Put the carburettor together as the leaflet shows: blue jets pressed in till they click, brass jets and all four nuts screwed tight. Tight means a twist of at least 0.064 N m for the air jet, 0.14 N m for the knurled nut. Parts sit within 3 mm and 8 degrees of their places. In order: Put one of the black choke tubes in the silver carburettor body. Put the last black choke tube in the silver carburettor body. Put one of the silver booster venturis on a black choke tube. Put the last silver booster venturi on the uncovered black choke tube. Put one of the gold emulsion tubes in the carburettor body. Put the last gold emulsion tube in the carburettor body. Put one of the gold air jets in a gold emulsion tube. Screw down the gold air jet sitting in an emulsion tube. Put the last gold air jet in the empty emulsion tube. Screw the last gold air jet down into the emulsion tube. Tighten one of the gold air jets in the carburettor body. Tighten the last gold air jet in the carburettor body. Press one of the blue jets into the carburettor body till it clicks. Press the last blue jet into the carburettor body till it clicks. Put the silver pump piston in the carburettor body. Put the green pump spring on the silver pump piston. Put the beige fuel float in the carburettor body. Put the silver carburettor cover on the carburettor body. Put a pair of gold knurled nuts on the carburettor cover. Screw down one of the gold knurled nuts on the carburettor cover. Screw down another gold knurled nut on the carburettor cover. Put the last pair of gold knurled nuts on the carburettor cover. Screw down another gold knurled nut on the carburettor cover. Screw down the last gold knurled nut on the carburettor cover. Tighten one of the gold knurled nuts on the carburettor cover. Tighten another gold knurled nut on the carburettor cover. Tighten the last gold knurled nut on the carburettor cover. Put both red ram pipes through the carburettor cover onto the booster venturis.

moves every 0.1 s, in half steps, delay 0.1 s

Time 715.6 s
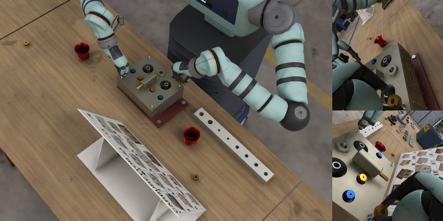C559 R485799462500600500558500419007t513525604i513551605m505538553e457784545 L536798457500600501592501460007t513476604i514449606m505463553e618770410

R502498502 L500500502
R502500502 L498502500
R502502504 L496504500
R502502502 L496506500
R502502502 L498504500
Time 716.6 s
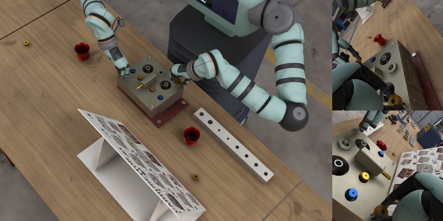C559 R486800462500600500558500419007t513525604i513551605m505538553e457785545 L535800456500600500592500461008t514476604i514450606m505462552e617772411

hold
L500498502
hold
L502500502
L502502502
L502502502
L502502502
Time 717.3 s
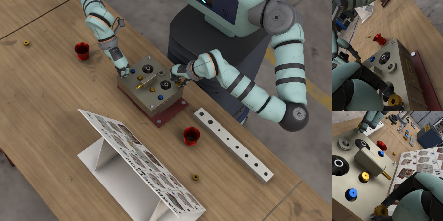C559 R486800462500600500558500419007t513525604i513551605m505538553e457785545 L535801456500600500592500461008t514476604i514450606m505462552e618772411

L502498502t500490497i501510497
hold
hold
hold
hold
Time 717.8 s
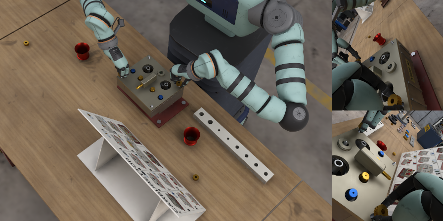C559 R486800462500600500558500419007t513525604i513551605m505538553e457785545 L535801456500600500592500461007t514476604i513449606m505462552e618772411

hold
hold
hold
R500498502
R500500504
R502502504 Lt499491498
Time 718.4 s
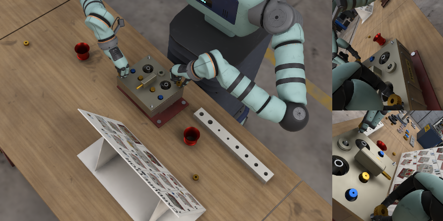C559 R485801462500600500558500419007t513525604i513551605m505538553e457785546 L535801456500600500592500461007t514476604i513449606m505462552e618772411

R502502502
R502502500
R502502500
R502502502
R502502504
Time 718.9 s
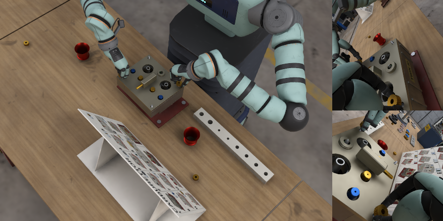C559 R486802462500600500558500419007t513525604i513551605m505538553e458786546 L535801456500600500592500461007t513476604i513449606m505462552e618772411

R502502502
hold
R500502502
R502496502
R502496502
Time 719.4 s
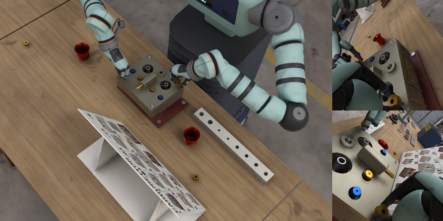C559 R486803463500600500558500419007t513525604i513551605m505538553e458787546 L535801456500600500592500461008t513476604i513449606m505462552e618772411

hold
hold
hold
hold
L502496502
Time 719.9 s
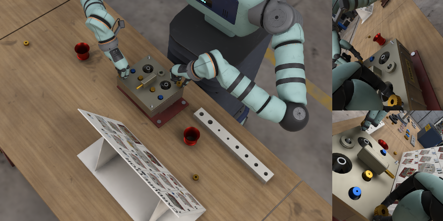C559 R486803463500600500558500419007t513525604i513551605m505538553e458787546 L535801456500600500592500461008t513476604i513450606m505462552e618772411

hold
hold
L502498504
L502500504
L502500504
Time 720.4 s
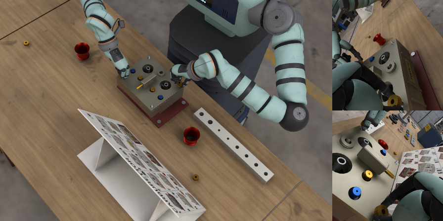C559 R486803463500600500558500419007t513525604i513551605m505538553e458787546 L535801456500600500592500461008t513476604i513450606m505462552e618772411

L502500502
L500502502
L500502502
Ri501492498 L500502502
L500502500
